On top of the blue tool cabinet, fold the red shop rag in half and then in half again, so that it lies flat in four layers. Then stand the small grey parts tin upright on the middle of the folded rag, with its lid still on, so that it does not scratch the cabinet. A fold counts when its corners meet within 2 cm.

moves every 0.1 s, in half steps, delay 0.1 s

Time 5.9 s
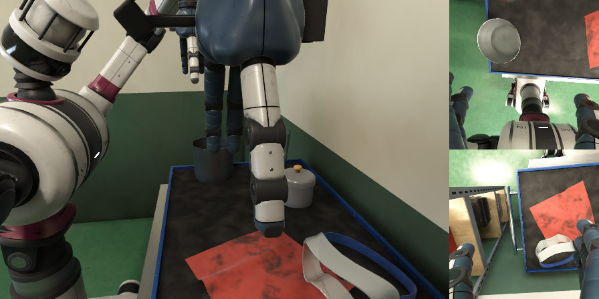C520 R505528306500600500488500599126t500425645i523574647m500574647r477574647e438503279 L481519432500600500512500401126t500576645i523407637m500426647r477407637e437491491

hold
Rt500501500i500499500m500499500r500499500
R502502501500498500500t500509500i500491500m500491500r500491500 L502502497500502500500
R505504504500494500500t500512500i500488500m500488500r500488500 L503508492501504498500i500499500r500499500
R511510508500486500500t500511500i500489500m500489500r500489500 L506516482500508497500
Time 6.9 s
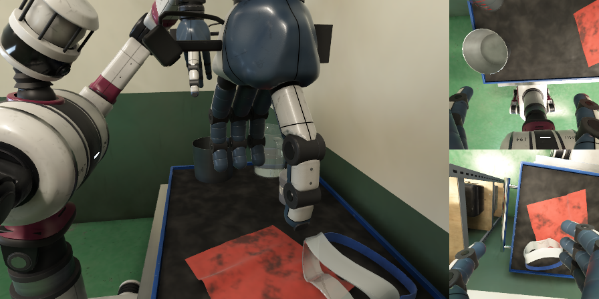C520 R510533310500600500463500593095t500441645i523553646m500553646r477553646e442504281 L484526423505600500497500400126t500576645i523397629m500426647r477397629e442493488

R537540530501444498500t500508500i500495500m500495500r500495500 L526562429497534488500
R537538530501444498500t500509500i500496500m500496500r500496500 L526562429497536488500
R537538530500444500500t500510500 L523562430496536489500
R537538530500444500500i500494500m500494500r500494500 L524562431494534488500
R537540530501444498500t500501499i500499500m500499500r500499500 L527562430494534488500
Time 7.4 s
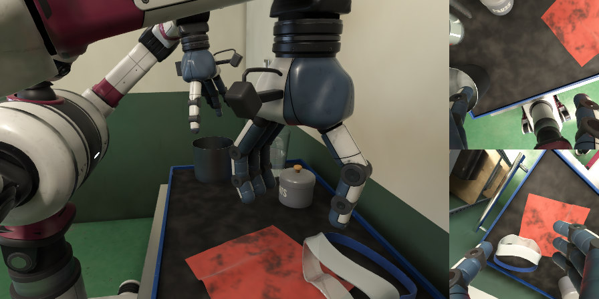C520 R520543319499600500422500562076t500450645i523544647m500544647r477544647e451507285 L491543405514599496466501406126t500576645i523398629m500426647r477398629e451498479

R537538530501444498500t500502500 L526562429494536488500
R537538530501444498500t500505500i500497500m500497500r500497500 L526564429491534488500
R537540530500444500500t500517498i500491499m500491499r500491499 L526564432490534490500
R539538532500444500500t500504500i500498500m500498500r500498500 L528562433492534491500
R537538530500446500500t500498500i500503500m500503500r500503500 L529562432490534490500
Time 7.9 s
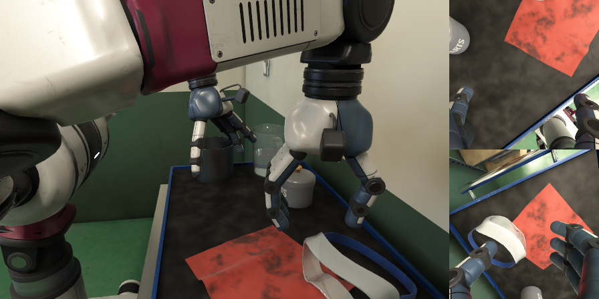C520 R530554327499600500401499515065t500458645i523540646m500540646r477540646e460511291 L498560386521596484438500422126t500576645i523398629m500426647r477398629e460508470

R537538530501446498500 L528560433490534490500
R536536529501448498500 L526556439492532491500
R530530523501456498500t500497500 L521548448492526494500
R524524518501464498500 L516538459494520495500
R516518515498474499500 L512528471495514496500
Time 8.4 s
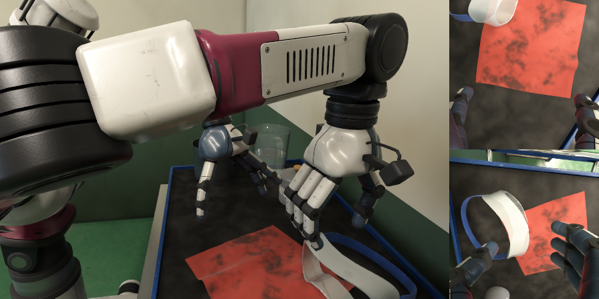C520 R539564335499600500405499468068t500456645i523542646m500542646r477542646e469516299 L505575369521593471418501443126t500576645i523398629m500426647r477398629e468520461

R510512510498484499500 L509518482495510496500
R506504505501492498500 L506508492
R502502501 L502502497
R500500500500500500500
hold
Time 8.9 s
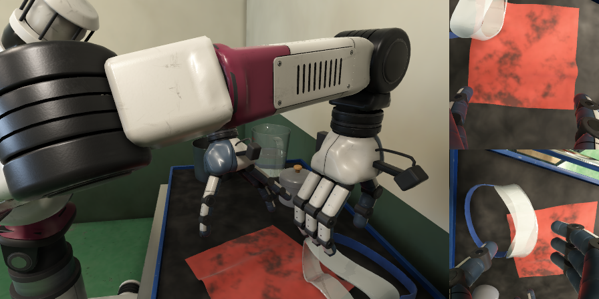C520 R542566337500600500411500455069t500456645i523542646m500542646r477542646e471517301 L507579364520592467414501450126t500576645i523398629m500426647r477398629e470524459

hold
R500506500 L500504500
R498512499 L498506499
R498526499 L500514497
R500542500 L504524495
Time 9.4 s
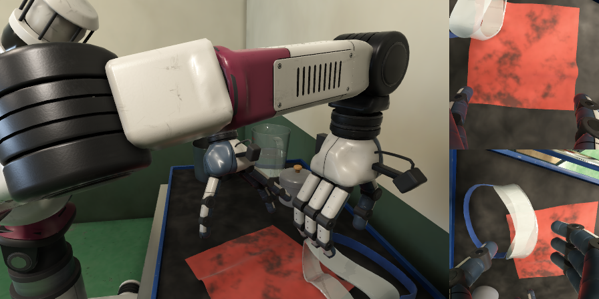C520 R542568337500600500411500455069t500456645i523542646m500542646r477542646e471518301 L506580364520592467414501450126t500576645i523398629m500426647r477398629e470524459

R499550502 L504532495
R500548500 L504536495
R500540500 L502534494
R500532500 L502532494
R499524502 L504524495499500502500
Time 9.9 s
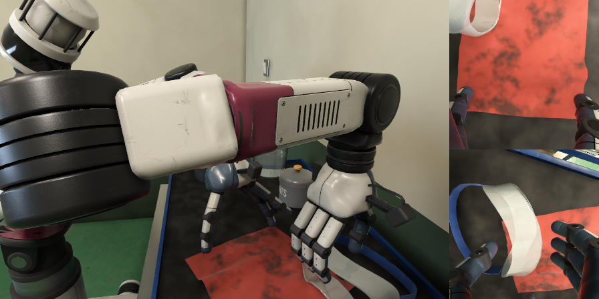C520 R542579337500600500411500455069t500456645i523542646m500542646r477542646e472522298 L507588363520592467414501450126t500576645i523398629m500426647r477398629e471528458

R500518500 L502516497
R500512500 L500508500
R500506500
L500500500
hold
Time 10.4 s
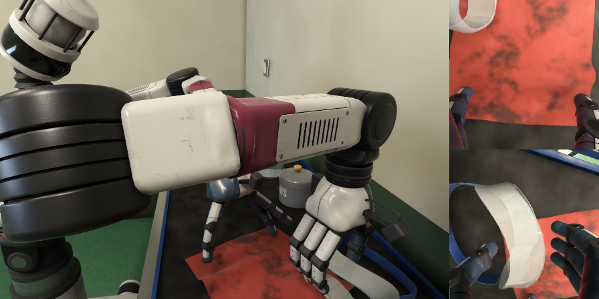C520 R542584337500600500411500455069t500456645i523542646m500542646r477542646e472524298 L508592362520592466414500450126t500576645i523398629m500426647r477398629e472531457

Rt500501500i500499500m500499500r500499500
Rt500505500i500495500m500495500r500495500
hold
Rt500505500i500495500m500495500r500495500
Rt500505500i500495500m500495500r500495500
Rt500505500i500495500m500495500r500495500
Rt500505500i500495500m500495500r500495500
Rt500505500i500495500m500495500r500495500
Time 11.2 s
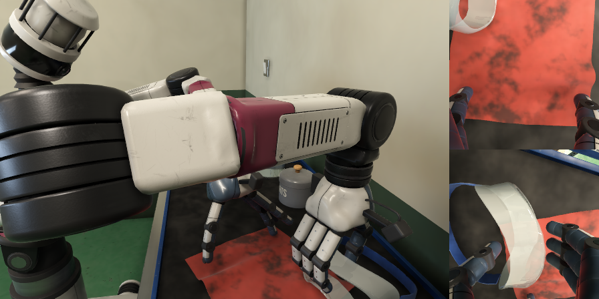C520 R542583337500600500411500455056t500462645i523536646m500536646r477536646e473524298 L508592362520592466414500450126t500576645i523398629m500426647r477398629e472531457

Rt500505500i500495500m500495500r500495500
Rt500505500i500495500m500495500r500495500
Rt500505500i500495500m500495500r500495500
Rt500505500i500495500m500495500r500495500
Rt500506500i500495500m500495500r500495500
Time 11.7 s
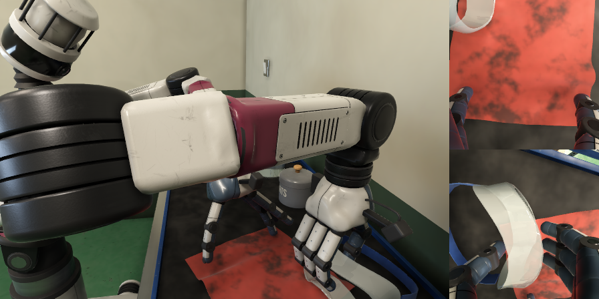C520 R542583337500600500411500455043t500468645i523529647m500529647r477529647e473524298 L508592362520592466414500450126t500576645i523398629m500426647r477398629e472531457

Rt500506500i500495500m500495500r500495500
Rt500501500i500495500m500500499r500495500
Ri500495500r500495500
Rt500504499i500499500m500498500r500499500
Rt500509498i500499499m500496500r500499499
Rt500512497i500498499m500494500r500498499
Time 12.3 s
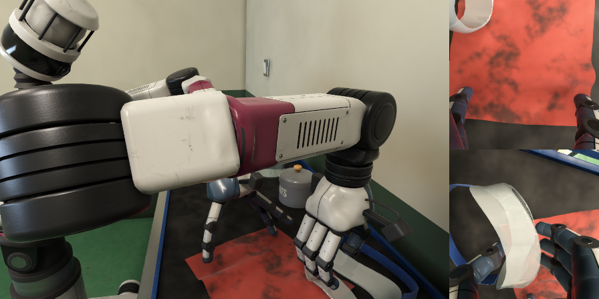C520 R542583337500600500411500455039t500470646i523523647m500527646r477523647e472524298 L508592362520592466414500450126t500576645i523398629m500426647r477398629e472531457

Ri500497499r500496499
Ri500496499m500494499r500495499
Ri500495499
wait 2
R500496500 L500502500
R500492500 L500506500
R500486500 L500512500501500498500
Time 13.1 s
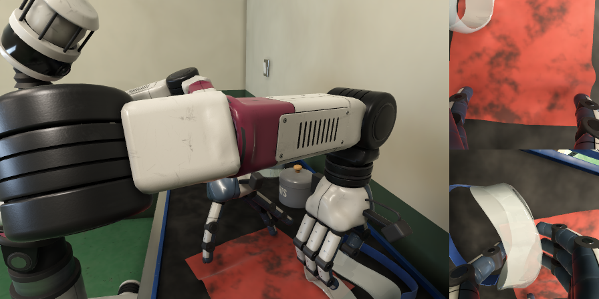C520 R542583337500600500411500455037t500473645i523524647m500527647r477524647e472523298 L508592362520592466414500450126t500576645i523398629m500426647r477398629e472531457

R500480500 L500514500
R500480500 L500514500
R500484500 L500512500
R500490500 L500508500
hold
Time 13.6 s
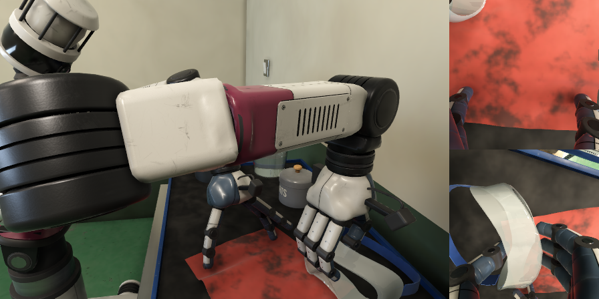C520 R542579337500600500411500455037t500473645i523524647m500527647r477524647e472522298 L508595362520592467414501450126t500576645i523398629m500426647r477398629e472532457

hold
hold
L500502500
Ri500496499m500493498 L501506498
L501508498
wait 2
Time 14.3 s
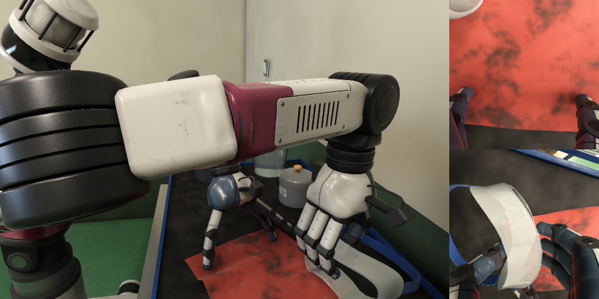C520 R541578337500600500411500455036t500473645i523524647m500526647r477524647e472522298 L508595362520592466414500450126t500576645i523398629m500426646r477398629e472532457

hold
hold
L500506500t500498501
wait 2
L499506502
L498506506503502500500t500498501
L498508513503504500500m500501501
L498508526503504500500
L496510539501506498500t500497501m500502501
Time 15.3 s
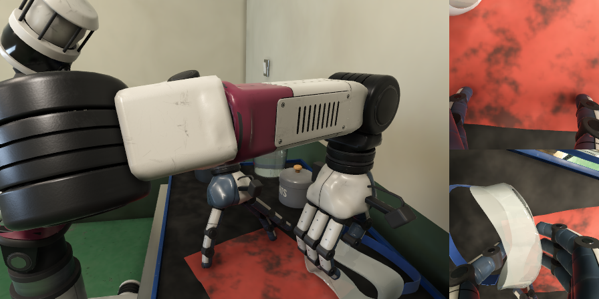C520 R541579337500600500411500455036t500473645i523524647m500526647r477524647e472522298 L507595363519592466413500451126t500577644i523398629m500425646r477398629e472533458

L494514548501508498500
L493518552503508500500t500496501
L494520555504508501500t500496502
L494522555504508501500t500495502
L492526557503508500500t500494503m500503501
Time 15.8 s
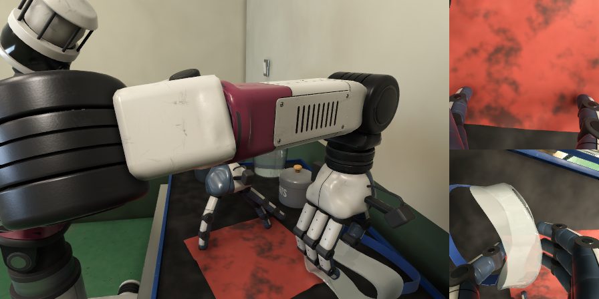C520 R541578337500600500411500455036t500473645i523524647m500526647r477524647e472522298 L505596375518592464410501457126t500578644i523398629m500425646r477398629e472532470

L491526558503508502500t500493503
L493528560504508501500
L493530560504508501500t500492504
L492530561506508502500t500491504m500504502
L492530561506508502500m500505502
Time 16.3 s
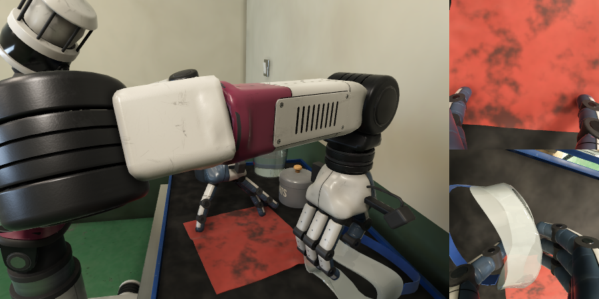C520 R541579337500600500411500455036t500473645i523524647m500526647r477524647e472522298 L503596389516591462407500463126t500579644i523398629m500424646r477398629e469534484

L493532562504508501500t500490504
L492532561504508501500t500490504m500506502
L492532557507508500500t500489504
L494532548507508500500m500506503
L497530538t500488505m500507503
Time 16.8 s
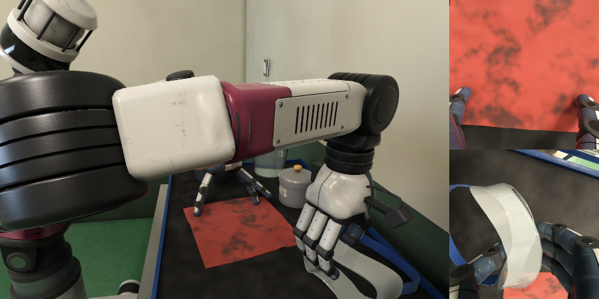C520 R541579337500600500411500455036t500473645i523524647m500526647r477524647e472522298 L501596403513591461405500469126t500578644i523398629m500424645r477398629e464535497

L497528528
L498528519506502499500t500488505m500508504
hold
Lm500508504
Lt500488504m500509503
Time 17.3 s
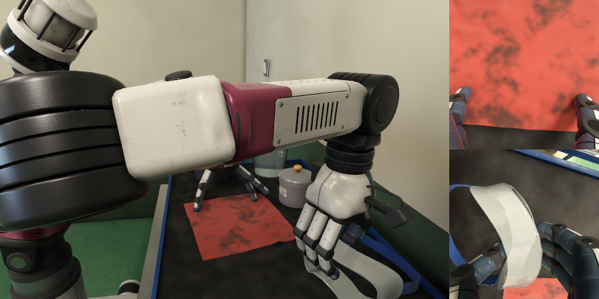C520 R541578337500600500411500455036t500473645i523524647m500526647r477524647e472522298 L500596406512591461404500471126t500576645i523398629m500424646r477398629e461535502

Lm500509503
L501528506m500510503
R503506502 L500518510
R503512502 L499508512
R502518501 L498496509t500489504m500510504
R501518498 L499486504t500491501m500509501
R501516498 L500484503t500490499m500510499
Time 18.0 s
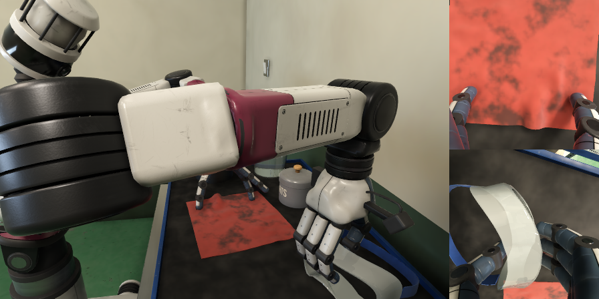C520 R542581337500600500411500455036t500473645i523524647m500526647r477524647e472523298 L500595408511592463404500471119t500569647i523398629m500432649r477398629e461535502

R500512500 L501482506t500495498m500506498
R499510502 L501482508t500495498m500507498
R500508500 L500480510502500501500t500495498m500509499
L500480510t500494499m500510500
Rt500506499i500497499m500495499r500496499 L502478511t500493499m500511500
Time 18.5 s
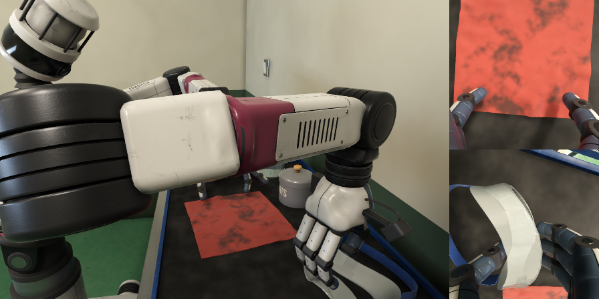C520 R542583337500600500411500455036t500473645i523524647m500526647r477524647e472523297 L500589410512593464404501471096t500559646i523398629m500445647r477398629e460532503

Rt500502500i500499500m500498500r500499500 L502480511t500492500m500511500
Rt500499500i500501500m500501500r500501500 L501484508t500492500m500511500
Rt500498500i500503500m500503500r500503500 L501488506502498501500t500492500m500511500
Rt500497500i500504500m500504500r500504500 L501490506t500492500m500505500
Rt500496500i500506500m500505500r500506500 L500494503t500492500m500505500
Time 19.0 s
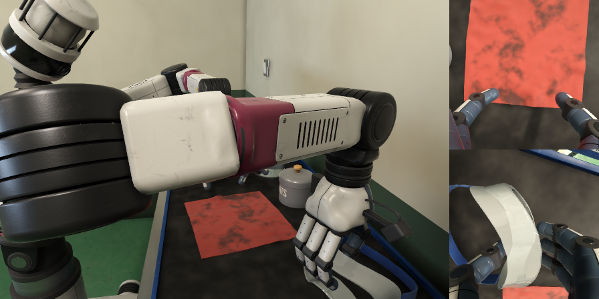C520 R542583337500600500411500455040t500470646i523525647m500528647r477526647e472524297 L500584412512593465405501470071t500550645i523398629m500461647r477398629e458530504

Rt500491500i500511500m500509500r500511500 L500498503t500491500
Rm500507500 Lt500491500
L500500500t500495499m500513498
Lt500481496i500503502m500532490r500503502
Lt500496499i500500499m500505499r500500499
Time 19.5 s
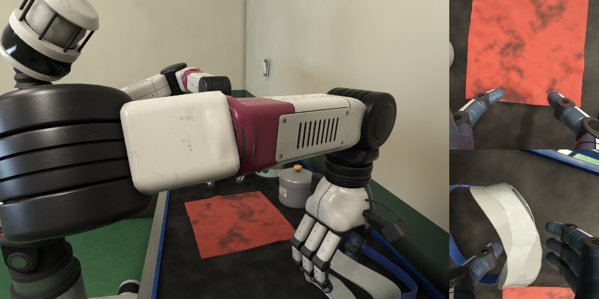C520 R542583337500600500411500455057t500462646i523536647m500537647r477536647e472524297 L500583413512593465405501470053t500539645i523398630m500469646r477398630e458529504

Lt500500501i500499499m500490501r500499499
R500494500 Lt500506501
R500482500 Lt500504501m500488502
R502462501
R500450503500496500500t500501499i500499500m500499500r500499500
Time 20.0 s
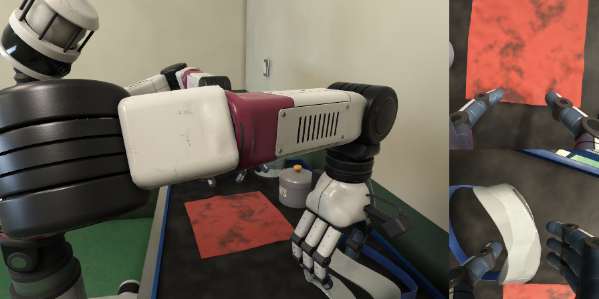C520 R542581337500600500411500455058t500462646i523536647m500537647r477537647e472523298 L500583413512593465405501470053t500537645i523397629m500466646r477397629e458529504

R494446508500486500500 L500500500
R488454513500472500500
R486474515500448500500r500499500 L500498500
R487490518499428502500
R486500519499420502500 L503498500
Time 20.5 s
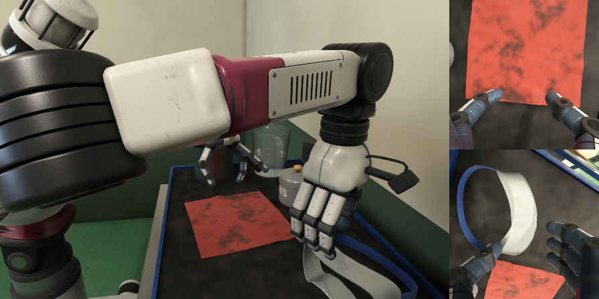C520 R539570340500600500428500431056t500463645i523536647m500536647r477536647e471519299 L500583413512593465405501470055t500537645i523397629m500465646r477397629e458529504

R483504522500418500500 L502498501499500502500
R480504523500416500500 L500496500
R480504523500416500500
R480506523500416500500 L498498499
R480508523500416500500 L498498499498500499500
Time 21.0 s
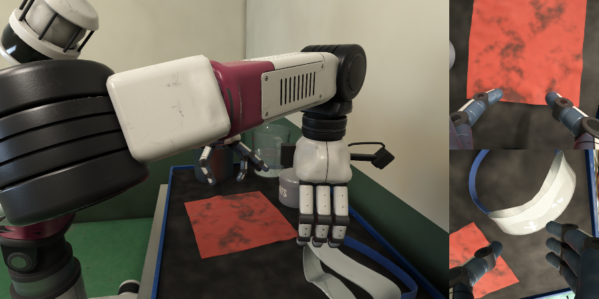C520 R534570346501600499496499400056t500463645i523536647m500536647r477536647e471520298 L500582413511593464405500470055t500537645i523397629m500465646r477397629e458529504

R480506523499416502500 L500496500
R481504526499418502500 L500496500
R481506526500418500500 L501496498
R480506523502416501500 L501496498499500502500
R482506521502416501500
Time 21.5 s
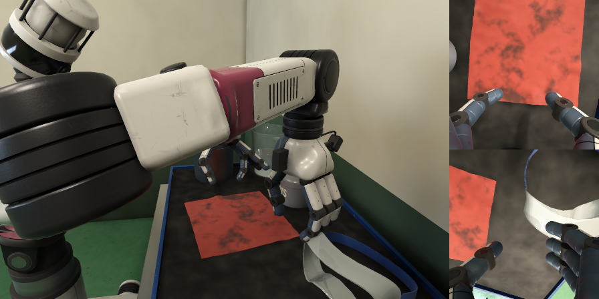C520 R529572352501600499567499426056t500463645i523536647m500536647r477536647e472522298 L500581412511592463405500470055t500537645i523397629m500465646r477397629e457529505

R482506524500416500500 L500498500
R480506523500416500500
R480506523500418500500e509516502 L498498499
R480508523500418500500 L500498500
R480510527500422500500 L500498500
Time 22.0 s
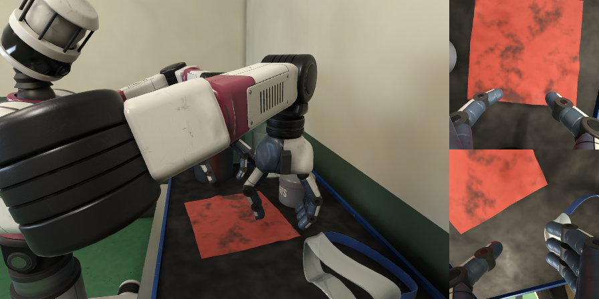C520 R524573358501600500600499494056t500463645i523536647m500536647r477536647e473525297 L500581412511592463405499470055t500537645i523397629m500465646r477397629e457529505

R470514537500444500500 L500498500498500499500
R461520548500468500500 L500498500
R462524551502486501500
R466524545 L500500500
R476516529
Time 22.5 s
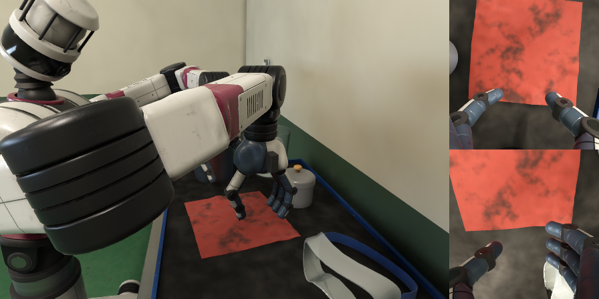C520 R515578369501600500595499531056t500463645i523536647m500536647r477536647e475526300 L500580412511592462405500470055t500537645i523397629m500465646r477397629e457529505

R485508516
R494504508
hold
hold
R500500500
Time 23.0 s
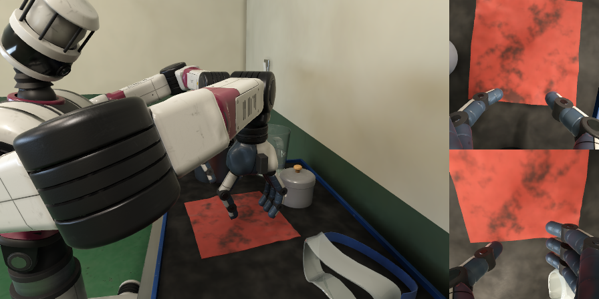C520 R512580373501600501595499530056t500463645i523536647m500536647r477536647e476526301 L500580412511592462405500470055t500537645i523397629m500465646r477397629e457529505

R500502500 L500502500
R500510500 L500508500
R499520502 L500520497
R498536503 L501538496
R496548505 L499550494
R498548503499500502500 L501548496
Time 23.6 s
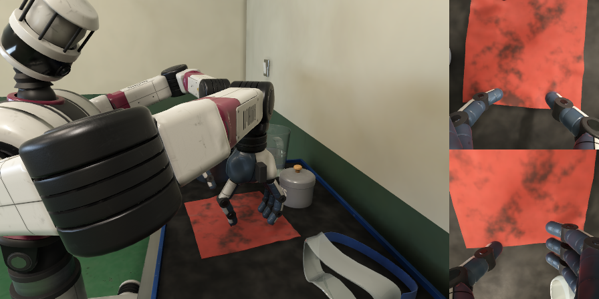C520 R512586373501600501595499530056t500463645i523536647m500536647r477536647e476528301 L500586412511592462405500470055t500537645i523397629m500465646r477397629e458530505

R500540503 L500540497
R499532502 L498530499
R499524502 L500524500
R500520500 L500520500
R500516500 L500516500
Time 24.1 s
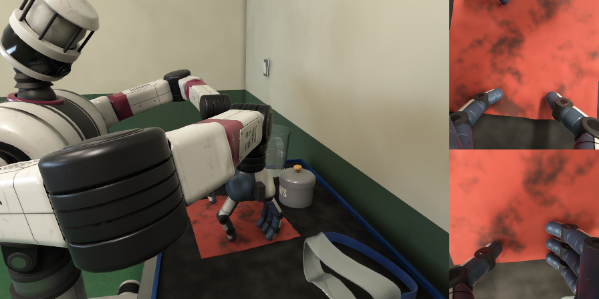C520 R512595374501600500595499530056t500463645i523536647m500536647r477536647e478532302 L500595411511592462405500470055t500537645i523397629m500465646r477397629e459535505

R498514499 L500514500
R500514500
Rt500500501m500499500
Rr500499500 L502514501502500501500
Lt500502500
R500512500500502500500t500499501 L502512501m500501501
L500512500503500502500t500502501
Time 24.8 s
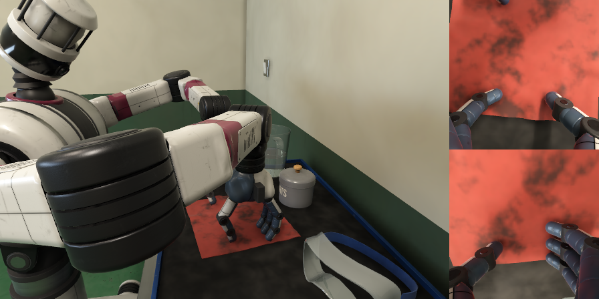C520 R512595374501600500595499530055t500463645i523536647m500536647r477536646e478532302 L500595411511592462405500470055t500537644i523397629m500464646r477397629e459535505

R500510500
Rt500500501 Lt500501501
R498510499501500498500t500509499i500495500m500495500r500495500 L497512500502500501500t500490499i500503503m500516498r500503503
R496510499t500519496i500490499m500490499r500490499 L496512499t500479495i500506505m500531491r500506505
R496510499t500530490i500483497m500483497r500483497 L494512498t500468489i500506505m500547480r500506505
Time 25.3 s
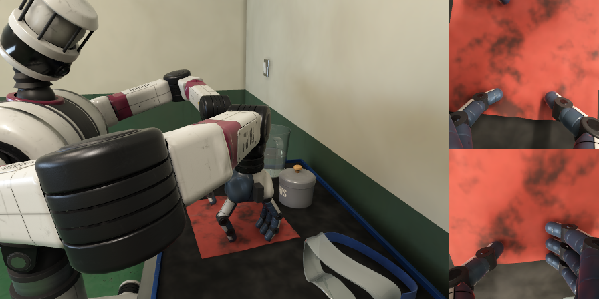C520 R511595373501600500595499530051t500466644i523534647m500534647r477534646e478532301 L499595411511592463405499470048t500535645i523398630m500469646r477398630e460535504

R497510498t500533487i500481495m500481495r500481495 L497510500t500464486i500506505m500543477r500506505
R495508496t500524490i500483496m500483496r500483496 L497508500t500506503i500496496m500482507r500496496
R492506497t500488507i500505503m500505503r500505503 L496504499t500513507m500474513r500495496
R494506498t500477511r500510505 L494504498t500514506i500494495m500475512r500495495
R494508498t500479510i500511505m500510505r500511506 L492508497t500511506m500490504r500497497
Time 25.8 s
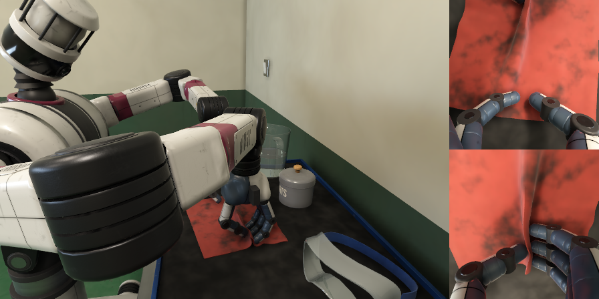C520 R510596373502600501595498530008t500491638i523517644m500517644r477517643e477533300 L498596410511592463405500470015t500517641i523400631m500484644r477399630e460535504

R495512496t500490504i500508504m500508504r500508504 L495512496t500510505m500494503r500499499
R496516495t500497502i500499502m500499502r500500502 L495514496t500528504i500502502m500513496r500503502
R496516495t500506499i500496499m500496499r500497499 L494516495t500497497i500505504m500549479r500505504
R495516496t500516495i500490497m500490497r500490497 L494514495t500489493i500508506m500556469r500506505
R494514495t500526487i500484494m500484494r500484494 L492514497t500483491i500507506m500544472r500506505
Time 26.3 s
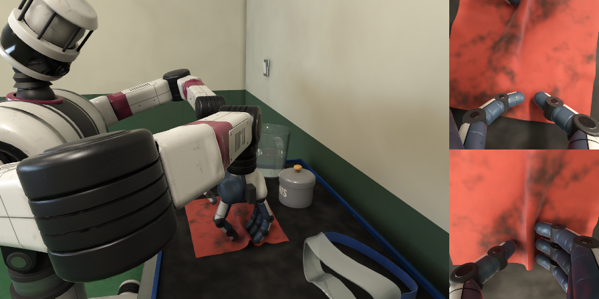C520 R508595373503600501595497530022t500482643i523522647m500522647r477522646e476532299 L496595410511592463405499470000t500520642i523400632m500504638r477400631e459534504

R495512496499500502500t500526486i500484495m500484495r500484495 L494510498t500487495i500506505m500524486r500506505
R492508497t500520488i500487496m500487496r500487496 L491510498t500496504i500494495m500476509r500495496
R492506497t500514493 L490510497
R497508498t500510496i500497500m500489498r500497500 L494512498m500477507
R500510500t500505499i500500502m500490499r500501502 L501514498t500499503i500496496
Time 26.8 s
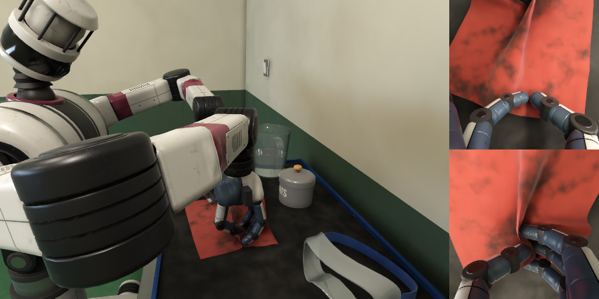C520 R507596372503600501595497530000t500500636i523504641m500515644r477503640e476532298 L495595409511592463405499470005t500516643i523402633m500494645r477400631e459534504

Rt500502501i500503503m500491499r500503503 Li500496496m500494502
Rt500498503i500504503m500493500r500504503 Lm500495502
Rt500496504i500504502m500494500r500504503 Lt500502503i500496496m500495502
Rt500494504i500504502m500495500r500504502
Rt500493505i500504502m500496501r500504502 Lt500503503m500494502
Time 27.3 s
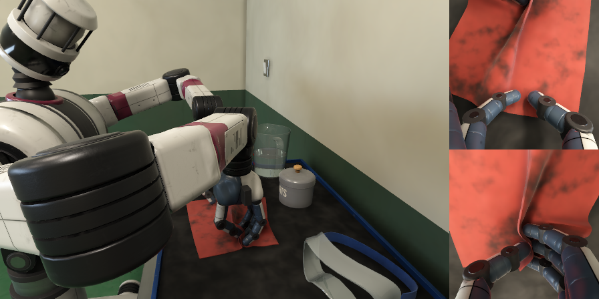C520 R507595372504600501595496530000t500498640i523508644m500514645r477507644e476532298 L494595409510592463404499470009t500514644i523402633m500488646r477398629e459534504

Rm500497501 Lt500504502
Rt500496502m500499501 Lt500504502i500496496m500495501
R501512498t500499501i500502501m500498501r500502501 L506516499t500496501i500495496m500504501
R502510497i500501501r500501501 L506514499t500496500m500505500
R502508497 L506510499t500495500
R501506498m500498500 Lt500494499m500506499
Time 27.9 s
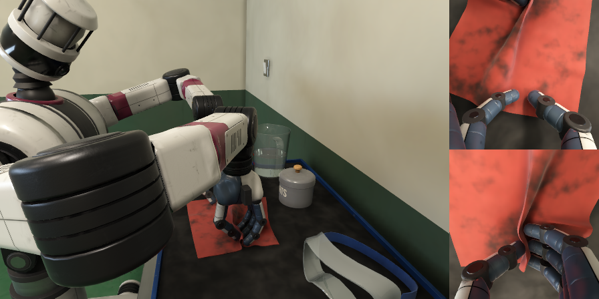C520 R506595372503600501595497530000t500494643i523509645m500512646r477509645e476532298 L494595409510592463405499470009t500514645i523400632m500487647r477398629e459534504

R503504500 L506508499m500506500
Rt500501500m500498500 Lt500495500
R501504498 L504506501t500495500m500505500
R501502498r500499500 Lt500495500m500506500
Ri500499500 L504506501t500494500
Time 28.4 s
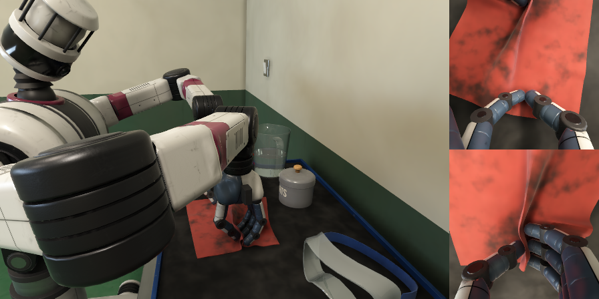C520 R506595372503600501595497530000t500493643i523510646m500511646r477509646e476532298 L494595409510592463405499470000t500509646i523398630m500495648r477398629e459534504

L504506501t500494499
Rm500497499 Lt500493499
Lt500495498m500508497
Lt500492496i500502502m500513494r500504504
Lt500491496i500505504r500506505
Li500507506m500513494
Li500507505r500506505
Li500506505r500506505
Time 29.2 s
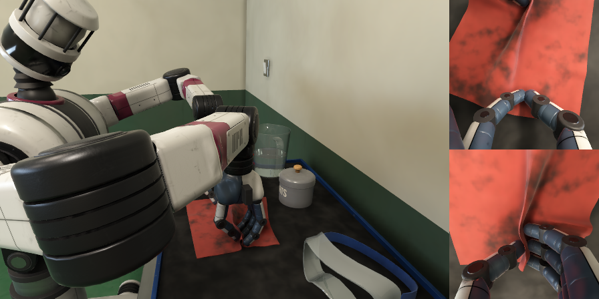C520 R507595372502600501595497530000t500493643i523509646m500511646r477508645e476532298 L495594409511592463405499470000t500508646i523402634m500496648r477403634e459533504

R503506500 Lr500507505
Li500505504r500504503
Li500503502
Li500501500r500502501
Li500499499r500501501
